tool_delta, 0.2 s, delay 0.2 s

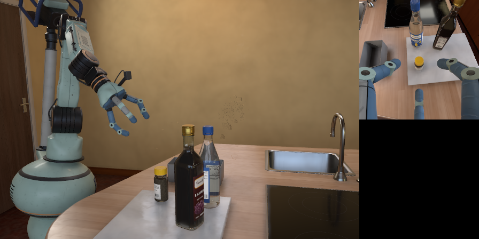R -143 153 923, 65 71 -26, -65 34 -68, 77, tips 0 -46 147, 40 23 147, -40 23 147. Camera 1320, 0 16 99, 100 2 0

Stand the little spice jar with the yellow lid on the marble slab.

done
